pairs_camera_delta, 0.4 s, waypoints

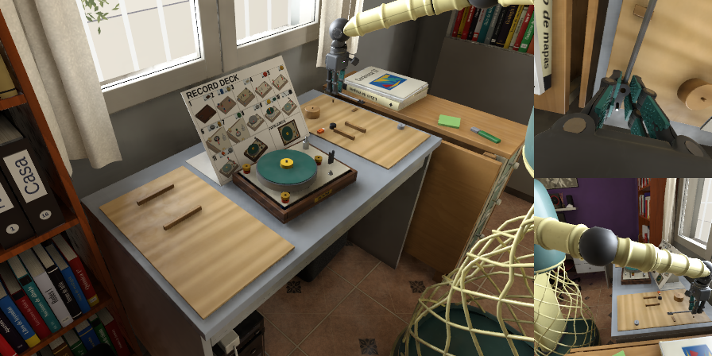R 279 -371 1564, 1 79 61, -71 43 -55, 17. Base. Camera 734, -1 -79 -61

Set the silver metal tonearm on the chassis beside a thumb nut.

position x=-50 y=+67 z=-124 rotation rx=+0.0 ry=+0.0 rz=+0.0 grip=-17
